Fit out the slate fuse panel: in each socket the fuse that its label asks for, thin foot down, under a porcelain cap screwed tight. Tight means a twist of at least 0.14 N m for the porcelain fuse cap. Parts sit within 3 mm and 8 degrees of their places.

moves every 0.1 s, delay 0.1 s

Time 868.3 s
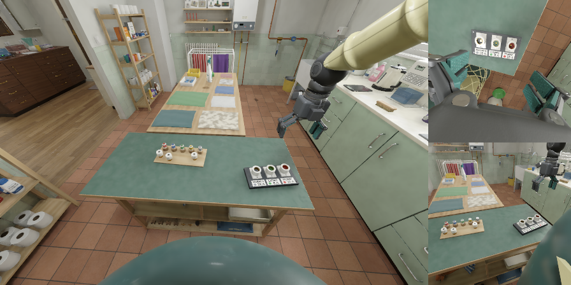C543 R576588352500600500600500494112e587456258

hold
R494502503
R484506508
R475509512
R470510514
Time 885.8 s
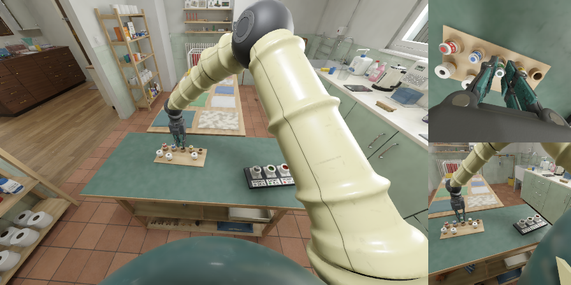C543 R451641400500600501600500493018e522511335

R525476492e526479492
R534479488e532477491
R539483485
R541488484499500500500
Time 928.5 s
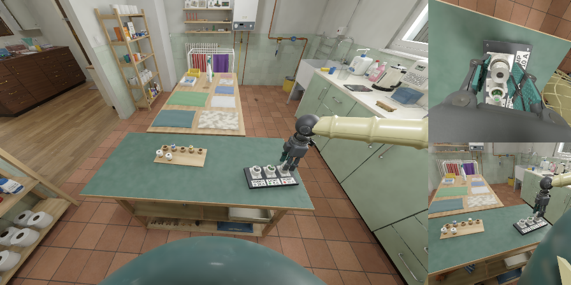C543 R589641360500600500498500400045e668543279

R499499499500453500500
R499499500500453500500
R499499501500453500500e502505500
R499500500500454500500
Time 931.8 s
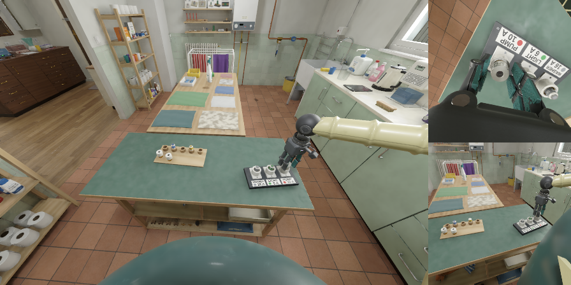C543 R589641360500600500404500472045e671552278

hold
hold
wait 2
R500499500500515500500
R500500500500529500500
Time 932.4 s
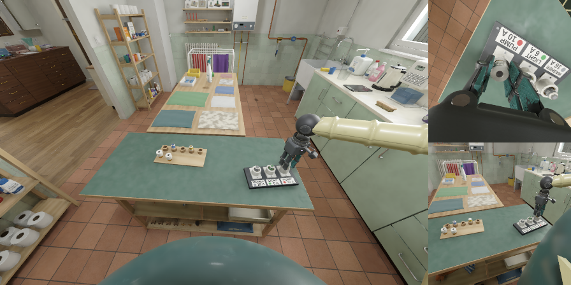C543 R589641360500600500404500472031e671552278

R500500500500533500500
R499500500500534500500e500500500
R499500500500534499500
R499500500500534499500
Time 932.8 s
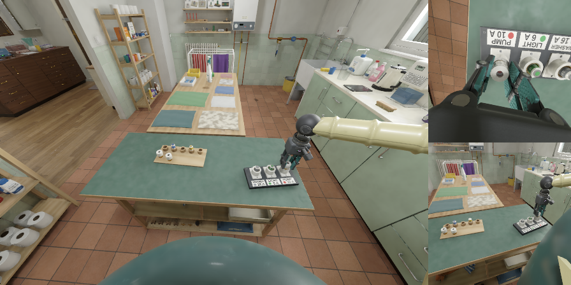C543 R590641360500600500402500519031e671551278

R499500500500534500500e500501500
R499500500500533500500
R499500500500533500500
R499500500500533500500
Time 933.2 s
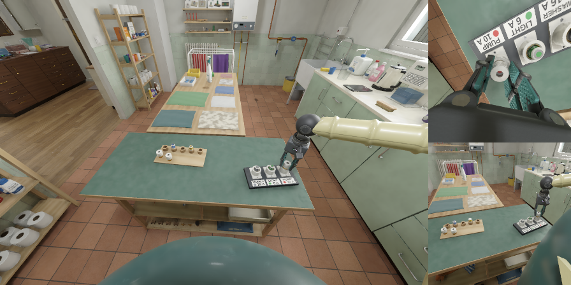C543 R590641360500600500424500565031e671550278

R499501499500533500500e500499499
R499501499500534500500
R499501499500534500500e500501500
R499501499500531500500
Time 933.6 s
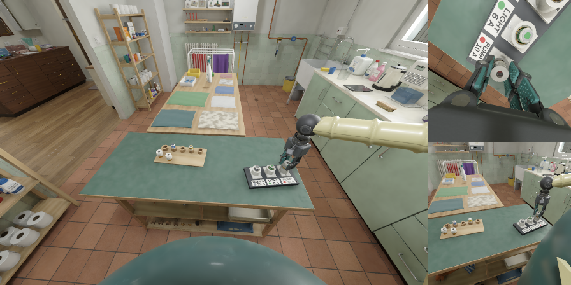C543 R590641360500600500467500594031e670549278

R499501499500519500500
hold
hold
hold
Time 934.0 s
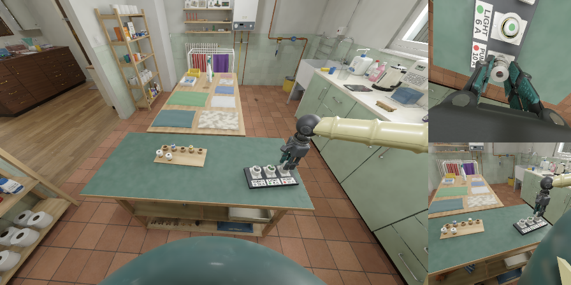C543 R590641360500600500496500600031e671549278

R499501500500514500500
R500501500500528500500e499499501
R500501500500533500500
R500501500500533500500e500500500
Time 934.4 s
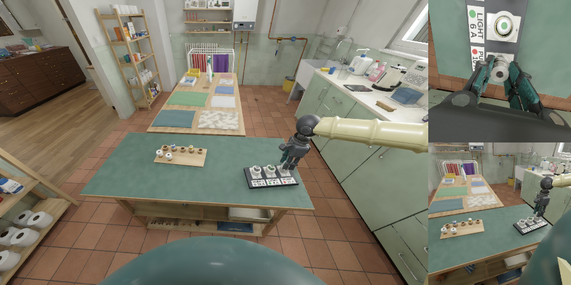C543 R590641360500600500518500598031e671548278

R500501500499533500500
R499501500499534500500e500499501
R499501500500534500500
R499501500500534500500
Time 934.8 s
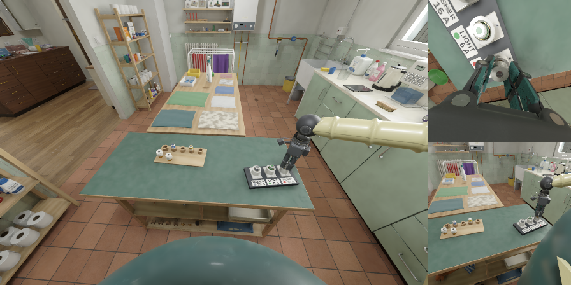C543 R590641360500600500564500577031e670548278

R500501500500533500500e499500501
R499501500500533500500
R499501500500534500500
R499501500500534500500e499498501
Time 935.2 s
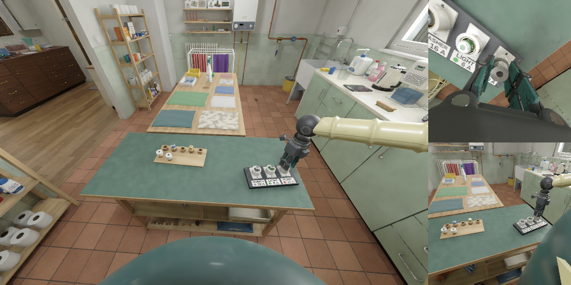C543 R590641360500600500594500535031e670547278

R499501501500533500500
R499501501500531500500e499500502
R499501501500519500500
hold
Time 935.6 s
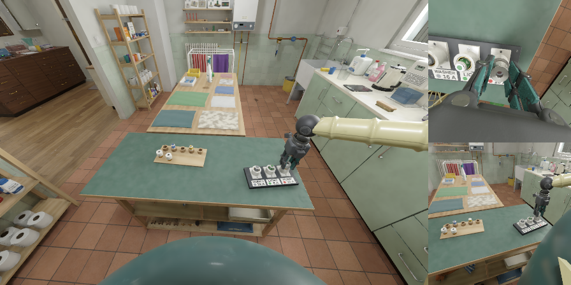C543 R589641360500600500599500485031e670546279

R499501500500501500500
hold
hold
R499501500500514500500
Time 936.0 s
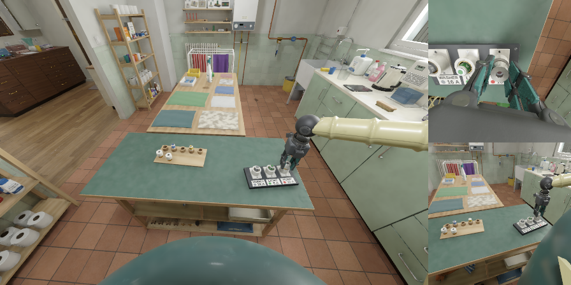C543 R589641360500600500598500479031e669546279

R499501500500528500500e500500500
R499501501500533500500
R499500501500533500500
R499500501500533500500e500498500
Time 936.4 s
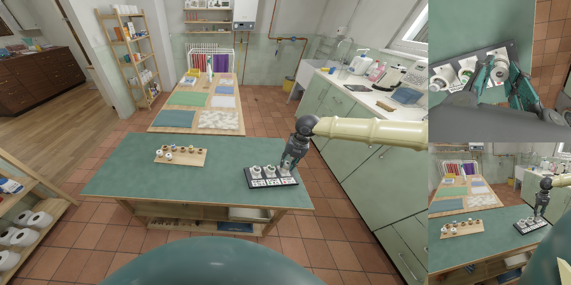C543 R589641360500600500585500447031e669545279

R499500500500534500500
R499500500501534501500
R499500501501534500500e500500500
R499500501500533500500
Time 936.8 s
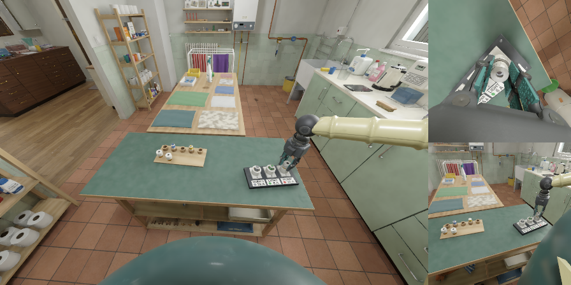C543 R589641360500600500548500412031e669544279

R499500501500533500500
R499500501500534500500e500498500
R499500500500534500500
R499500500501533500500
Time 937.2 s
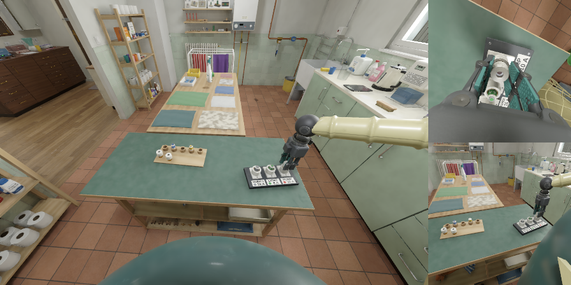C543 R589641360500600500498500400031e668543279

R499500501501531500500e500499500
R499500501500519500500
R500500501500506500500
hold
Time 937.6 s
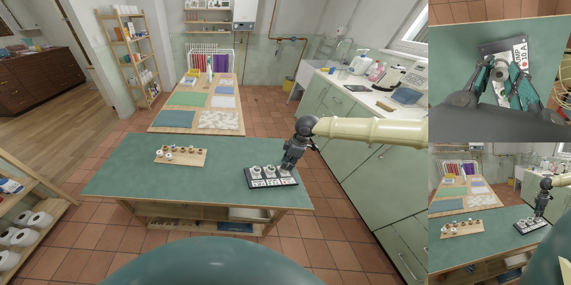C543 R589642360500600500457500410031e668543280

hold
R499500501500500500513
hold
hold
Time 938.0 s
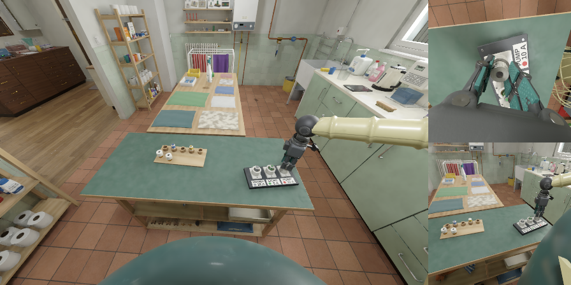C543 R589642360500600500456500410035e668543280

hold
R500499499500488500500
R500500499500468500500
R500500500500455500500e502504498
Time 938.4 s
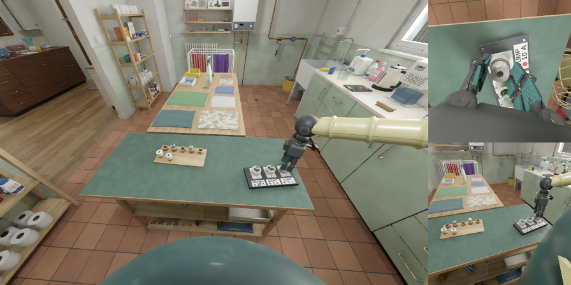C543 R589642360500600500463500407044e668543280

R499499500500452500500
R499499500500452500500e502506499
R499499500500451500500
R499500499500451500500
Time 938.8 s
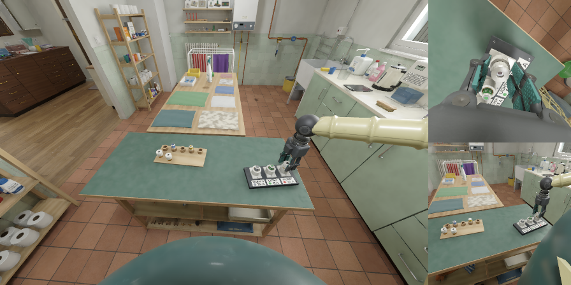C543 R589641360500600500532500405044e669544279

R499500499500451500500e502504499
R499500500500451500500
R500501500500452500500e501504500
R500500500500452500500
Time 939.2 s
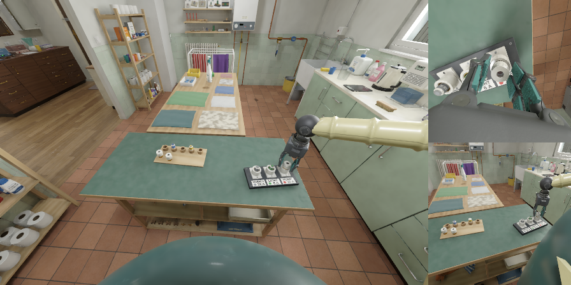C543 R589642360500600500588500453044e669545279

R499499500500452500500e502504499
R499499500500452500500
R499500499500451500500e501505500
R499500500500451500500
